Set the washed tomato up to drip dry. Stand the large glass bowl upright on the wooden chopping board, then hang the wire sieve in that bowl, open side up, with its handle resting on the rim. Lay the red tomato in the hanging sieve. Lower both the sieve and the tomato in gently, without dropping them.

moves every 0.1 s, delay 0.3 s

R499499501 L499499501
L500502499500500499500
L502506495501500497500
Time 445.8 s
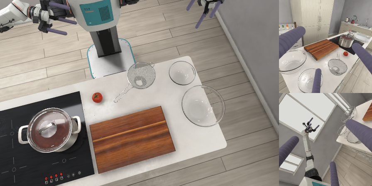C572 R419687402597507477477509403116e281738446 L571686404448507415419465547116e576743528

L504513488502501493500
L507521481503502490500
L511528475504502487500
L513534471505501485500
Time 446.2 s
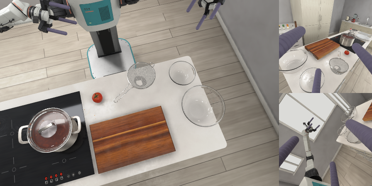C572 R419687402597507477477509403116e281738446 L572688402448509415418467547116e577743527

L514536470505501484500
L514536470505502484494
L515537469505502483500
L515536469505502483487
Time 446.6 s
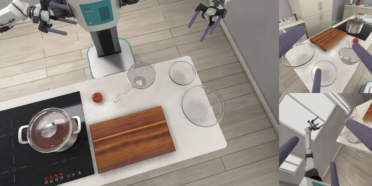C572 R419687402597507477477509403116e281738446 L577702390449525418414481548116e578736521

L515536469505501483500
L516536469505501483493
L516536469505501483500
L516536469505501483494
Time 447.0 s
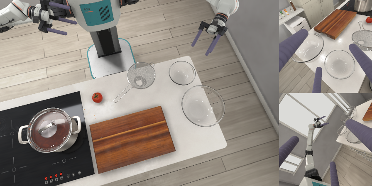C572 R419687402597507477477509403116e281738446 L584718375454544423414500551103e579728511

L516536469505501483500
L516535469505501483500
L515532471505501485500
L513527475504501486500
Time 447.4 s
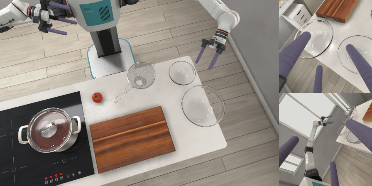C572 R419687402597507477477509403116e281738446 L592735361466560428418518554090e579721498

L510521482502501489500
L507513488501500493500
L504506494501499496500
hold
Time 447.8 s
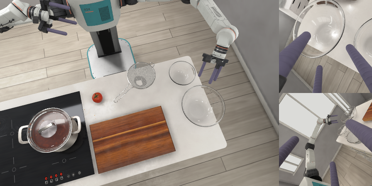C572 R419687402597507477477509403116e281738446 L598750349478571434425531558090e576717483

hold
hold
hold
hold
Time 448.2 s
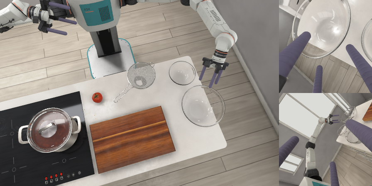C572 R419687402597507477477509403116e281739446 L600753346482573434426534558090e575716479

L499497502
hold
hold
hold
L498504499
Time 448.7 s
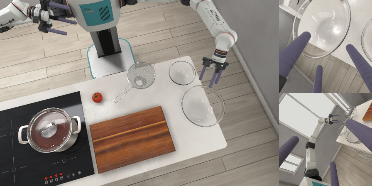C572 R419687402597507477477509403116e281738446 L600752346482573434426534558090e575716479

L498510497
L497519494
L497525492
L496530491
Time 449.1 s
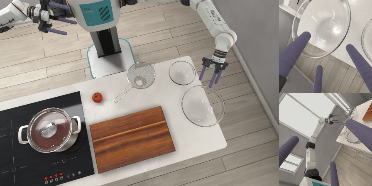C572 R419687402597507477477509403116e281738446 L600754346482573434426534558090e575716479

L496530490
L497528491
L497524492499500500490
L498519494
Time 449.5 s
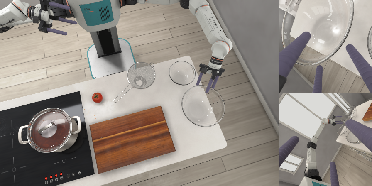C572 R419687402597507477477509403116e281738446 L598766342482573434426534558090e575720476

L498514496500500500476
L498509498
L498505499
hold
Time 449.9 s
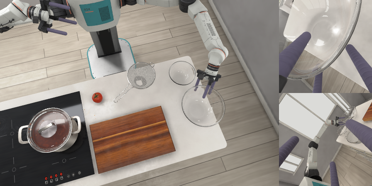C572 R419687402597507477477509403116e281738446 L598777338481573434426534558068e574724472

hold
L499498501500500500480
hold
hold
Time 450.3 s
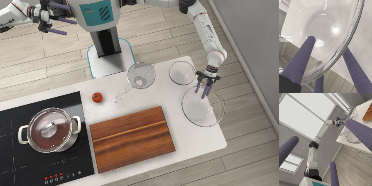C572 R419687402597507477477509403116e281739446 L597779337481573434426534558066e574725471

hold
L498496499498500500495
hold
L498496499497500500506
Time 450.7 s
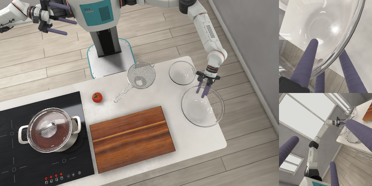C572 R419687402597507477477509403116e281738446 L598779338482574436426533559050e574725471

hold
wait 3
L498493500
L498488500
L496481500
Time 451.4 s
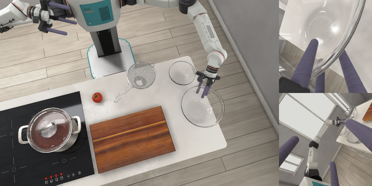C572 R419687402597507477477509403116e281739446 L597779338482575436426533559049e574724470

L492475499
R497499503 L484472497494499501500
L477471496494498501500
L472476494495498502500
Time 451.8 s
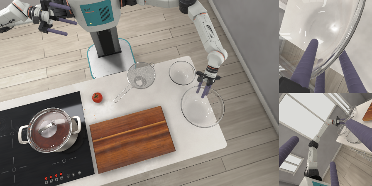C572 R419687401597507477477509403116e281739446 L596775337483576437426533559049e573722470

L471482493494498502500
L477489495
L485491497495500501500
L492492499
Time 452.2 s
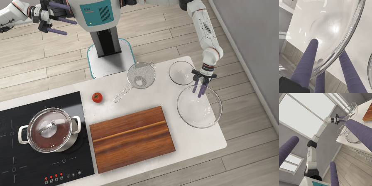C572 R419687402597507477477509403116e281739446 L587768335485575436424533556050e573718471

L497493501494500502500
hold
hold
hold
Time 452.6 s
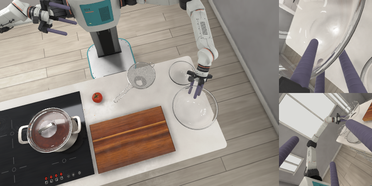C572 R419687402597507477477509403116e281739446 L582767333486575435424533555050e573717472

L498494500495500500500
L495493500494499501500
L490493499
L482491497495499501500
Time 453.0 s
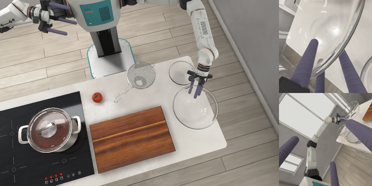C572 R419687402597507477477509403116e281739446 L582767333485574434423533555050e573718472

L472490494496498500500
L462489492496497501500
L456488490496496501500
L453487489496496501500
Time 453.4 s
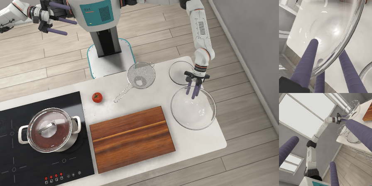C572 R419687402597507477477509403116e281739446 L577766332487573433422534552050e573717473

L453488488496497501500
L453490489496497501500
L453490488495496500500
L453490489495496500500
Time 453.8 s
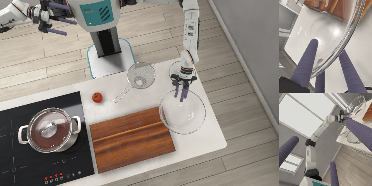C572 R419687402597507477477509403116e281739446 L558763327492574433418533546050e570711469

L453490489496496501500
L454490488496496501500
L455491488496496500500
L456491488495496500500
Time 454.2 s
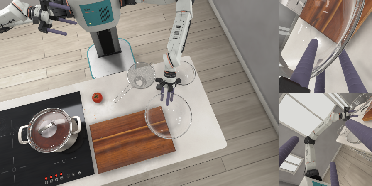C572 R419687402597507477477509403116e281739446 L534761320497574433414533540050e561701458

L457491489495496500500
L462494490495496500500
L469498492495497500500
L480504495
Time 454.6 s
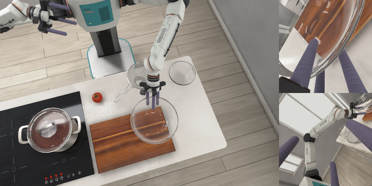C572 R418687401597507477477509403116e281739446 L517760315502575433412532534050e553697450

L490508498496500500500
L497510500496499500500
L500508501
L501504501
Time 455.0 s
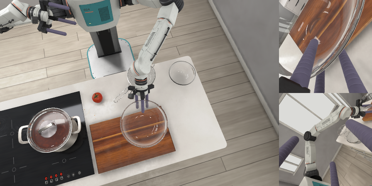C572 R418687401597507477477509403116e281739446 L504763312504575433410532531050e544694442

L501501502
L502499501
L501498501496500499500
L501498501
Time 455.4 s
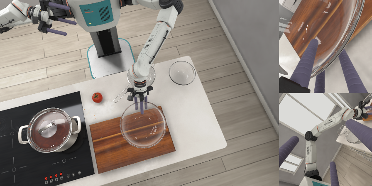C572 R418687401597507477477509403116e281739446 L503769311504575433410532530050e543696440

hold
hold
L500496502496500501500
hold
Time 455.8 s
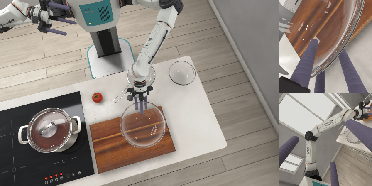C572 R418687402597507477477509403116e281739446 L504769311505574433411533530050e543696440

hold
hold
L500499501501500500535
hold
L501499501498500500500
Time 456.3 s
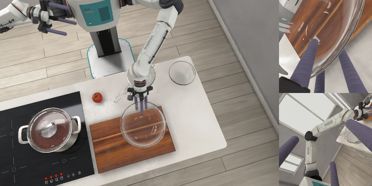C572 R418687401597507477477509403116e281739446 L504769312505573432410533530050e543696440

hold
hold
hold
hold
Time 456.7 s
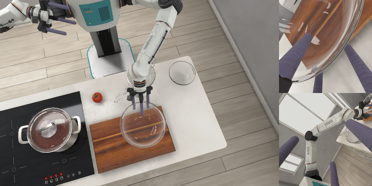C572 R418687402597507477477509403116e281739446 L503769312505574433411533530085e543696439

hold
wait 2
L502499502501500500500
hold
hold
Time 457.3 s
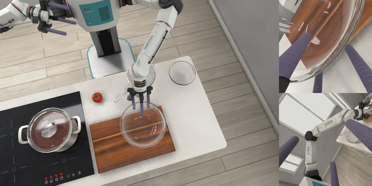C572 R418687402597507477477509403116e281739446 L503769311505574433411533530085e543696439

L501495502
L501490504
L500482508
L500475511
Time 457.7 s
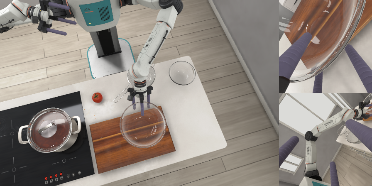C572 R418687402597507477477509403116e281739446 L504769312505574433411533530085e543696439

L500468514
L498465517501500499500
L495470521502502497500
L492478525503505494500
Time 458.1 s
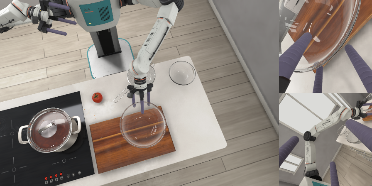C572 R418687402597507477477509403116e281739446 L504762314505574433411533530085e544693443

L487489531505508490500
L482497536506510486500
L479504540508512484500
L477507542509513482485
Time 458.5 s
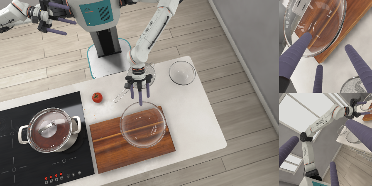C572 R418687402597507477477509403116e281739446 L501749325507576435415538536085e544684451

L477509543509514482500
L477510542509514482470
L478513541508513482500
L479516538508512483495
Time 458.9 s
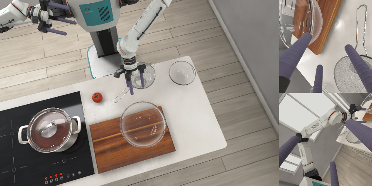C572 R418687402597507477477509403116e281739446 L491751342515580442435553555081e538675456

L482518532507510487500
L487518524506507490500
L493516516504505493500
L496512510502503497500
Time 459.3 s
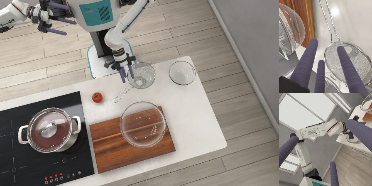C572 R418687402597507477477509403116e281739446 L482756357524581447460559570050e531669457

L499507505501501499500
hold
hold
hold
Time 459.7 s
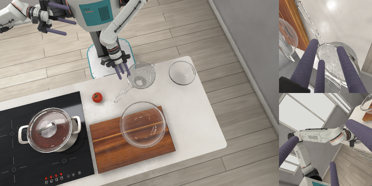C572 R418687402597507477477509403116e281738446 L478764365529581449473558577050e525667455

L502504502
L505511503
L509519503e502504494
L512525504e502506492
